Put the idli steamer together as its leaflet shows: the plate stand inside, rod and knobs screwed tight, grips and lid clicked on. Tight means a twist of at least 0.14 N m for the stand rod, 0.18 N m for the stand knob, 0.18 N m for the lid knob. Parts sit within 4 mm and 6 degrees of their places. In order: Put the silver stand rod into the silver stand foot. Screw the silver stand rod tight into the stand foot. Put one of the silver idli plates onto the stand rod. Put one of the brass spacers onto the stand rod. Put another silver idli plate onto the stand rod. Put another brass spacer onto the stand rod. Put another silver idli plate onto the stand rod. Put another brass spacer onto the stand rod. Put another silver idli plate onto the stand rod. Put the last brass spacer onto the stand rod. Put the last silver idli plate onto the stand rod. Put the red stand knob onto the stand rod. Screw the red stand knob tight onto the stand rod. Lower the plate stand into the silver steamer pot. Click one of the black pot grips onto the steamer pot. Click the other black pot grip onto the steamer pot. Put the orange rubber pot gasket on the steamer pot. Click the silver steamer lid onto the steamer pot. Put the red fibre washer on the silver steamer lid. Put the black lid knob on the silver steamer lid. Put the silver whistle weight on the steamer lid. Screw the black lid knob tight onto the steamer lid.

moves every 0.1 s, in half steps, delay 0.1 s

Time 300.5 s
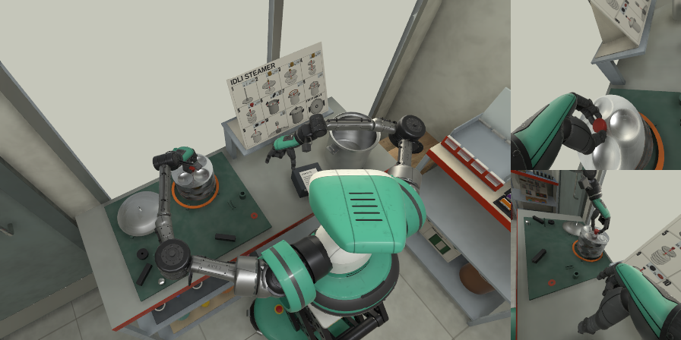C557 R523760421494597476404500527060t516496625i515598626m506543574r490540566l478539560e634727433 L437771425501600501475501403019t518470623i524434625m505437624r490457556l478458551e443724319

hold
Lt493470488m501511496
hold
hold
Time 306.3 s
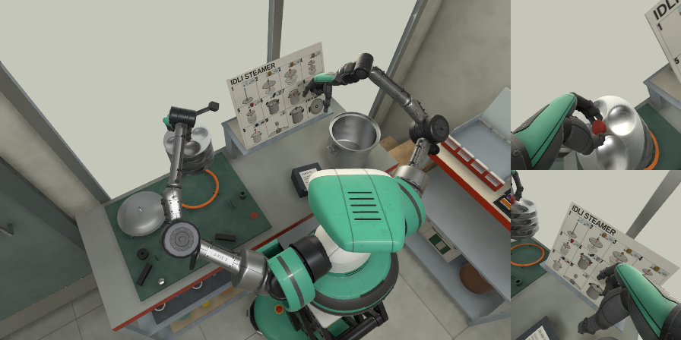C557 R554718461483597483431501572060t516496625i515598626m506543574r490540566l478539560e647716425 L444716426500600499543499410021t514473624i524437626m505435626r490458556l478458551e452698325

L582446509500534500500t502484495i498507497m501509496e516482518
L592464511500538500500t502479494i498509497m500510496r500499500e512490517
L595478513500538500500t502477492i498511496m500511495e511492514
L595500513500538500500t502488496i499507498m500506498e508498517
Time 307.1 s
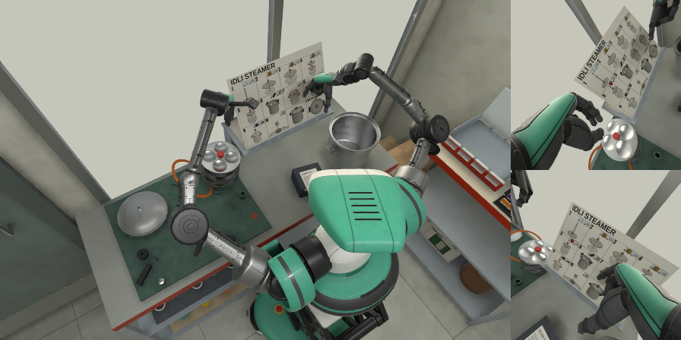C557 R554718460483597483431500572060t516496625i515598626m506543574r490540566l478539560e647716425 L483708431500600499488499401014t515468624i523438625m507438626r490460565l479461559e458694334

L598500512500540500500
L598500512501540498500e521498536
L595500513501540498500
L595500513501540498500
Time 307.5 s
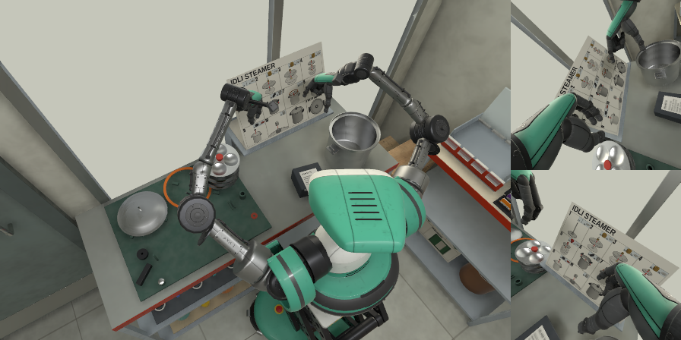C557 R554718460483597484431500572060t516496625i515598626m506543574r490540566l478539560e647716425 L501708434500600500463500407016t515469624i523438625m507437626r490460566l479460560e461694340

L593502512500540500500
L585506510500536500500
L571514508501528498500e525502531
L542522504501518498500
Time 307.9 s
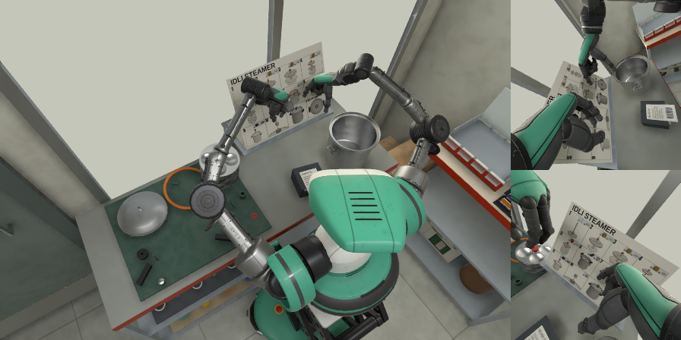C557 R554718460483597483431500572060t516496625i515598626m506543574r490540566l478539560e647716425 L522710436500600499437500422016t515469624i523438625m507437626r490460566l479460560e469695351

L515524500
L502516501
hold
L500500500
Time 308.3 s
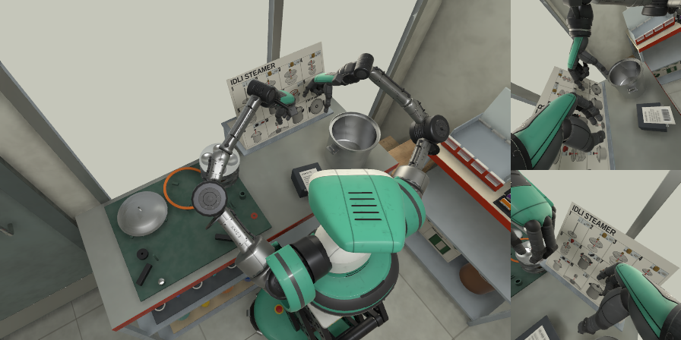C557 R554718460483597484431500572060t516496625i515598626m506543574r490540566l478539560e647716425 L524713437500600500435500424016t515469624i523438625m507437626r490460566l479460560e469696352

R502500501
hold
hold
B500497497
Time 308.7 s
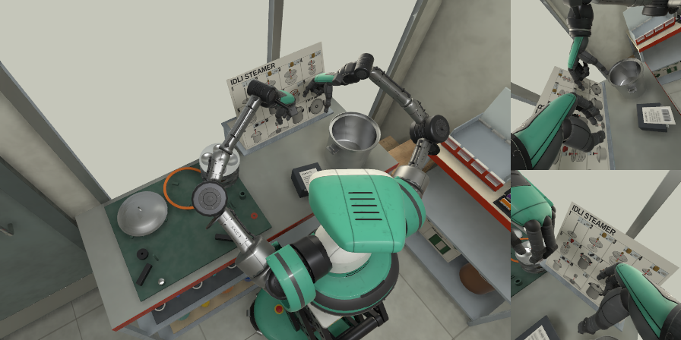C557 R554718460483597483431500572060t516496625i515598626m506543574r490540566l478539560e647716425 L524713437500600500435500424016t515469624i523438625m507437626r490460566l479460560e469696352

B499489489
B498479479
B497468469
B497459459
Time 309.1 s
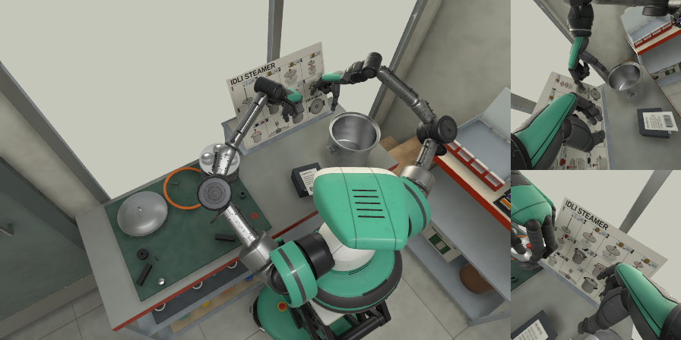C557 R564717463483597484434501575060t516496625i515598626m506543574r490540566l478539560e654716425 L533713441501600500432501427016t515469624i523438625m507437626r490460566l479460560e473696357

B496453453
B495450449
B494449449
B495452451
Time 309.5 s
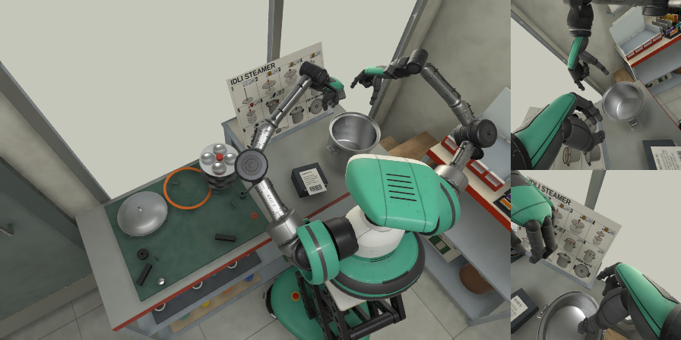C557 R609718472480597487447501585060t516496625i515598626m506543574r490540566l478539560e693716418 L575714455500600500421500439016t515469624i523438625m507437626r490460566l479460560e503696383

B496457456
B497464463
B498473473
B499484485
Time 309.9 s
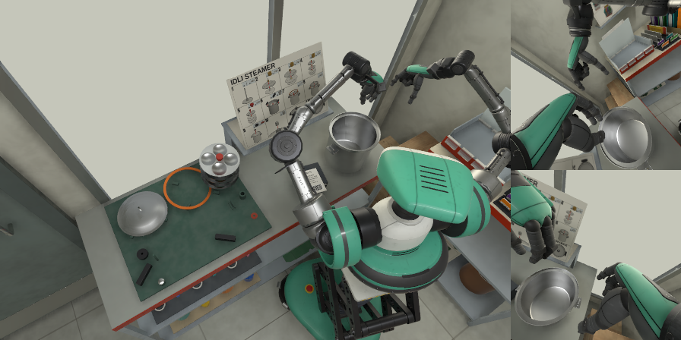C557 R638718473479597489456500590060t516496625i515598626m506543574r490540566l478539560e713716412 L602713459500600500415500447016t515469624i523438625m507437626r490460566l479460560e521696394

hold
hold
hold
hold
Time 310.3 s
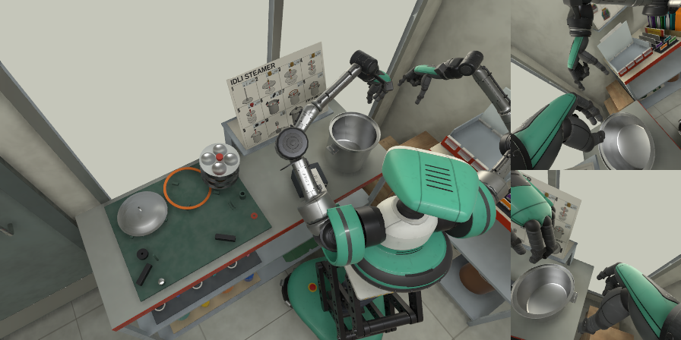C557 R641718472479597490457500590060t516496625i515598626m506543574r490540566l478539560e719716410 L605713459500600500414500449016t515469624i523438625m507437626r490460566l479460560e526696397

hold
hold
hold
hold
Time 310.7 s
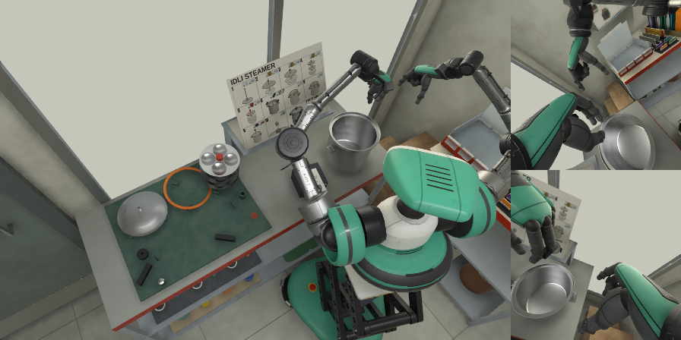C557 R642718473479597490457500590060t516496625i515598626m506543574r490540566l478539560e719716410 L606713459500600500414500449016t515469624i523438625m507437626r490460566l479460560e526696397

hold
hold
L476502495500492500500t500501500i500498500m500499500
L447506491500484500500t500507500i500493500m500493500
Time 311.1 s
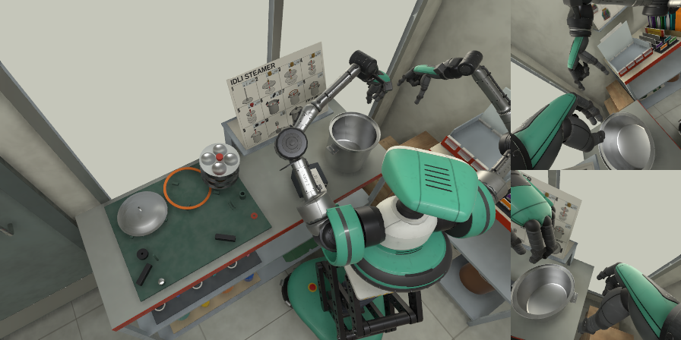C557 R642718473479597490457500590060t516496625i515598626m506543574r490540566l478539560e719716410 L605713459500600500414500448016t515469624i523438625m507437626r490460566l479460560e526696397

L414510485500474500500t500512500i500488500m500488500
L394512482500466500500t500514500i500486500m500486500e423506443
L383512482500464500500e422508434
L381512481500464500500e428514432
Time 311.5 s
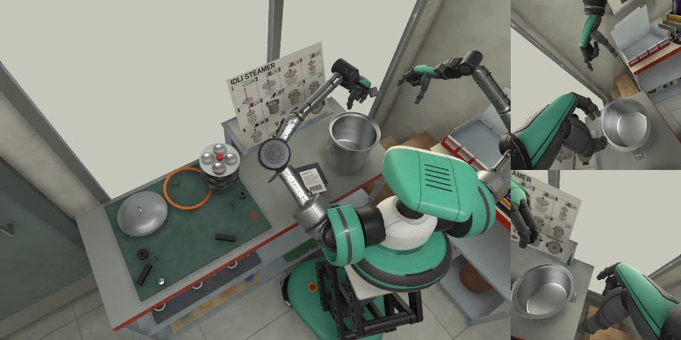C557 R641718473479597490457500590060t516496625i515598626m506543574r490540566l478539560e719716410 L583716456501600500429501429045t515483625i523423626m507422626r490460566l479460560e509698385

L381514481499462502500e435518431
L381514481499462502500e443520432
L381514481497462501500e451522434
L381514481497464501500
